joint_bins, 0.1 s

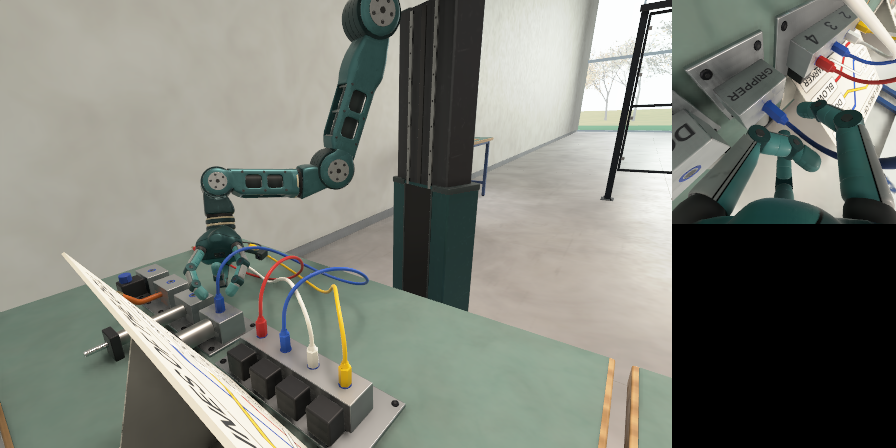R joints 5 13 83 20 -92 -77, 496 129 82, 23 84 -50, 14 48 87, 38, tips 0 29 104, 23 13 152, -23 13 152. Torso joints 807. Base. Camera 540 733 387, -41 -86 -30, -89 44 -4

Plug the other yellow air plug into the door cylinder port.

128 128 128 128 127 128 65 128 128 128 128 128 128 128 128 128 128 128 128 128
